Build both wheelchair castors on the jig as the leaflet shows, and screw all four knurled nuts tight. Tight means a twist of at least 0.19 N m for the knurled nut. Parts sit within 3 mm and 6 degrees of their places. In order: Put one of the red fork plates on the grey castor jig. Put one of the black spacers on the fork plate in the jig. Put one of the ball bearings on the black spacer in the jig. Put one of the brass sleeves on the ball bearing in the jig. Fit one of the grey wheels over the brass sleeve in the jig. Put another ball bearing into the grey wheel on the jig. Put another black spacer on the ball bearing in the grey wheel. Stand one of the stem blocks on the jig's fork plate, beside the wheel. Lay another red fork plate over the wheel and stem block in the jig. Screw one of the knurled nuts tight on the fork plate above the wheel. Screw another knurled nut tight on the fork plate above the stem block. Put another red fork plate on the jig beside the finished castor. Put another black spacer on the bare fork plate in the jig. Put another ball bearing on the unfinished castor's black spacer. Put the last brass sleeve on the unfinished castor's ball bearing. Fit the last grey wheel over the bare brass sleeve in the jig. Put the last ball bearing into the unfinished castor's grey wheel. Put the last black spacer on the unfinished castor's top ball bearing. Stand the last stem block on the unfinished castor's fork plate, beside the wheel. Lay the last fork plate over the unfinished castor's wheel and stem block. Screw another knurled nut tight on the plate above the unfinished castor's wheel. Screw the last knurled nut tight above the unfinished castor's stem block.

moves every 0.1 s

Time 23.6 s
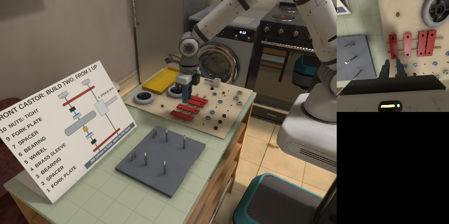C537 R518638453500600501551499586018e592521448

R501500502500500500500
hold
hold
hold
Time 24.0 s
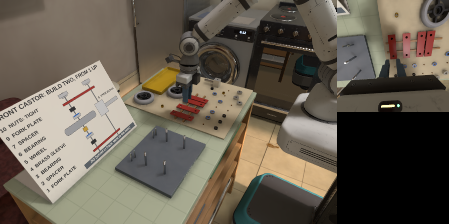C537 R520638456500600501551499586018e592521448

hold
R497510506500500500526
R493521508499500500500
R490528509
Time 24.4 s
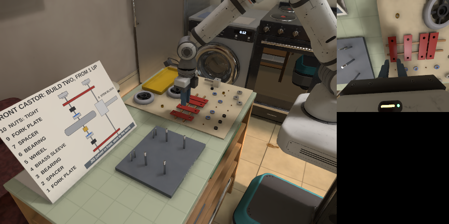C537 R518643457501600500551500586025e589523449

R491526510500499500500
R494520507
R495514502
R497506501
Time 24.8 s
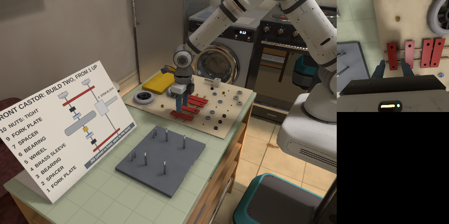C537 R515651460501600500550499587044e583529451

hold
hold
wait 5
R501506499
R501516498500501500500
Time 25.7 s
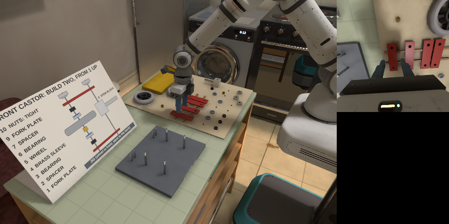C537 R515652460500600500550499587044e582529451

R501523498
R500522499
R501515500500500500474
hold
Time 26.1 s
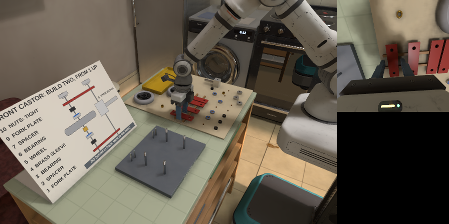C537 R515660459501600500551499586044e578533451

hold
hold
hold
hold
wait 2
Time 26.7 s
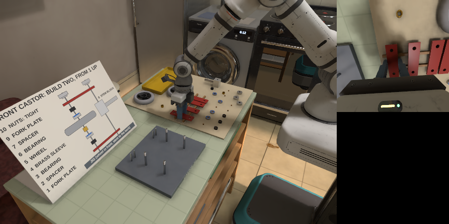C537 R515660460501600500551499586029e578534451

R501488500
R501475500
R499461496
R497456489
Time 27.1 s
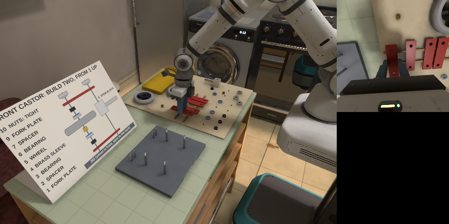C537 R515652459500600500551499586029e582529450

R492459475
R490467462
R487481453
R485492450
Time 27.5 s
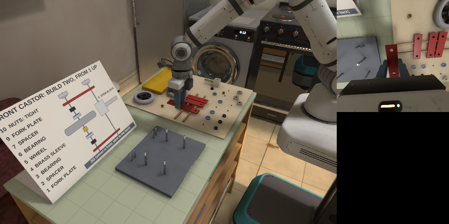C537 R512638445500600501551499586029e587525443

R484500450
R483502450
R483501450
R483499450
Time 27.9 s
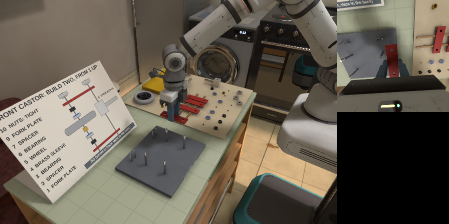C537 R505638425501600501551499586029e582529434

R484498450
R485499451
R487503456
R489506464
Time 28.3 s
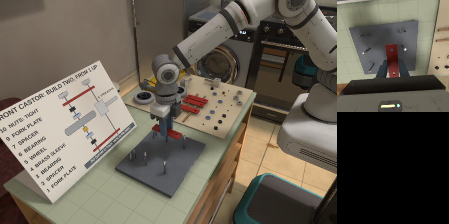C537 R499638405501600501551499586029e578535424

R493507475
R496506484
R498503493
hold
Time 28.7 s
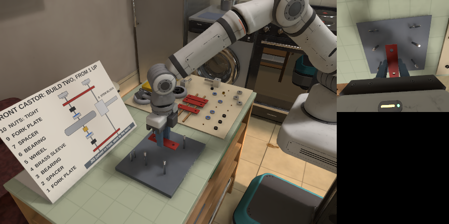C537 R497641398501600501551499586029e576539420

R500500500
hold
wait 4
R494500490
R487501479
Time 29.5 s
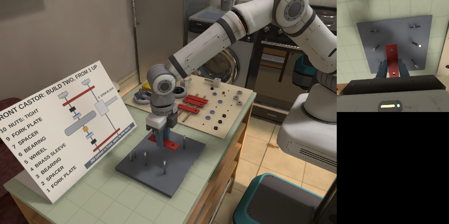C537 R496641397501600500551499586029e575540420

R484504473
R485505476
R489504482
R494503489
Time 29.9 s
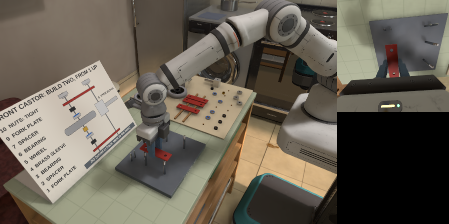C537 R490642387501600501551499586029e571548414

R497501495
hold
hold
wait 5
R501501500
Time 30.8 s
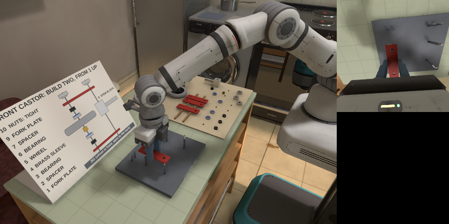C537 R490643386501600500551499586029e571549414

R502502501
R502504501
R501504500
R500504500
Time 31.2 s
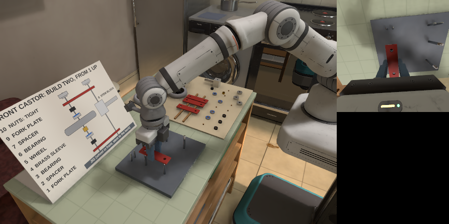C537 R490644386501600500551499586029e571549414

R500504500
R500504500
R500505500
hold
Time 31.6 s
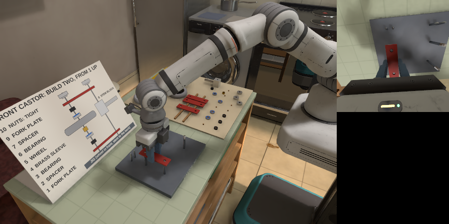C537 R490646386501600500551499586029e570550414

R500501500
hold
hold
R500501500
R500509500
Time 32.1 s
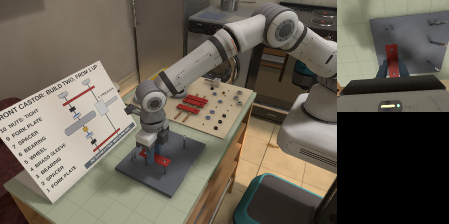C537 R490647386501600500551499586029e570550413

R500519500
R500525500
R500526500
R500522500
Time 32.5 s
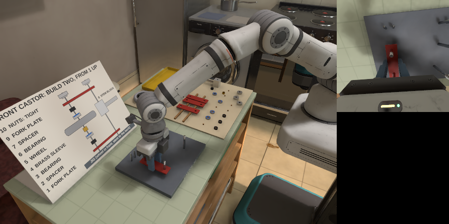C537 R490657386501600501551499586029e568554413

R501518500
R501510500
hold
R500501500
R500501500500500500500
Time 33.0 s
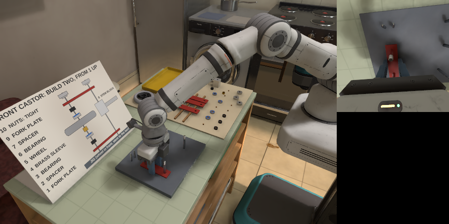C537 R490660386500600500551500586029e567556412

hold
hold
R500501500500500500514
R500501500500500500513
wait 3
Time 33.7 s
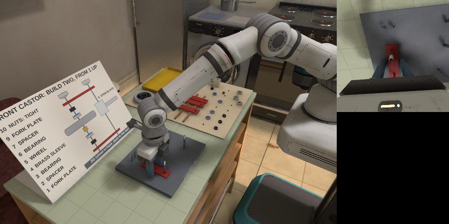C537 R490660386500600500551500586042e567556412

hold
R500499500
R501485500
R502468500
R502452501
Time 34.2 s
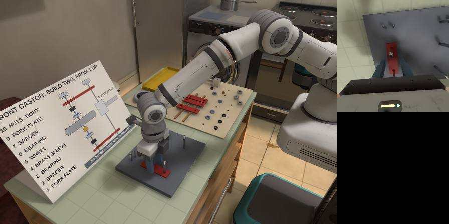C537 R490654386500600500551500586042e569553413

R504451506500499500500
R511464523500495500500
R520482540500492500500
R524494551500491500500
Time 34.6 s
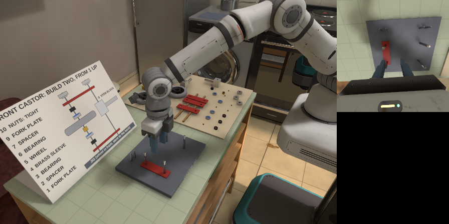C537 R495640394500600500546500589042e575541419

R524499551500490500500
R525500552500490499500
R527500552500490499500
R526499551501490500500
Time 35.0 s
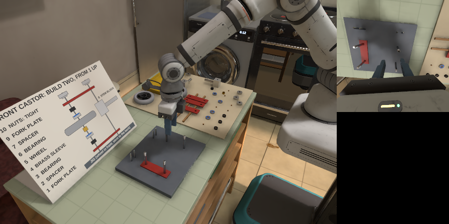C537 R505640416500600500533500594042e582530429

R525498549501490500500
R525500548501490500500
R525503549500490499488
R525504551500490500500
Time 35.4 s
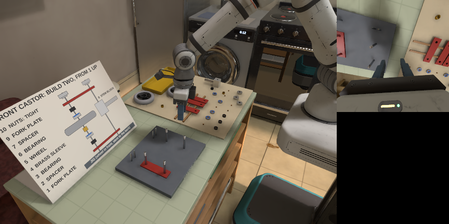C537 R515640436500600500519500598042e588524439

R524504553500490500500
R525504552501490500500
R524504549501490499500
R525506547501490499500
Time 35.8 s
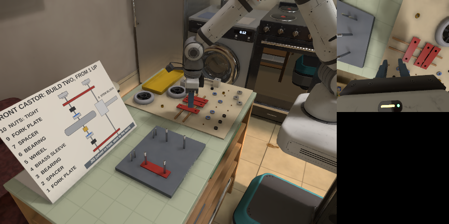C537 R524642457500600500505500600030e593520449

R525507548500490500500
R525506549500490500500
R525504549501490500500
R526505549501490500500
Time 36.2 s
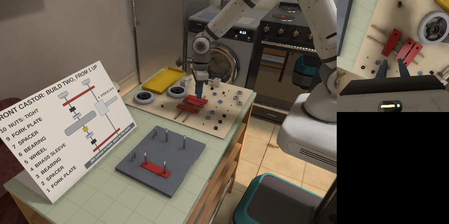C537 R534644477500600500490500600030e597519458

R527506549501490500500
R527505549500490500500
R526503549501490499500
R526504549501491500500
